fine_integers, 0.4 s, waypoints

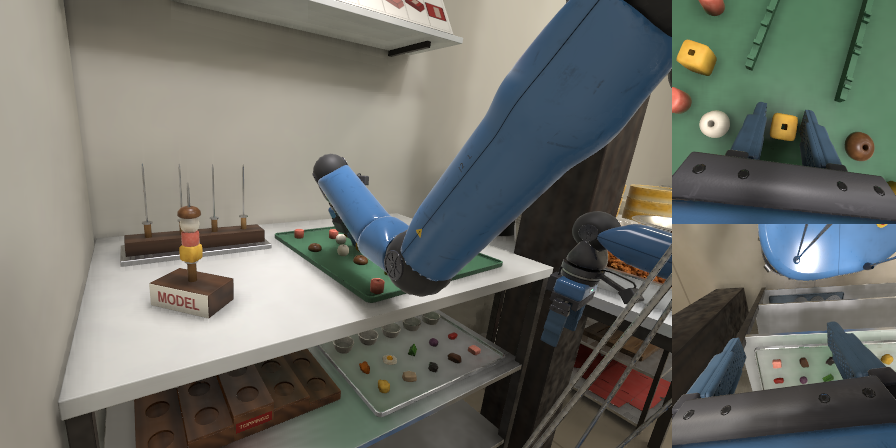R 192 -224 756, 7 0 -100, 0 100 0, 94. L 589 -15 865, 5 -57 -82, -100 -9 0, 40. Camera -2 560 1129, 75 -61 -26, -62 -78 6
19192,-22427,75635,-41,30701,8,9400,58919,-1487,86532,19638,-17981,6232,3968

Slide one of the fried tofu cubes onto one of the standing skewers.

19172,-22431,75664,-41,30699,9,9400,58929,-1481,86600,19638,-17983,6238,2168
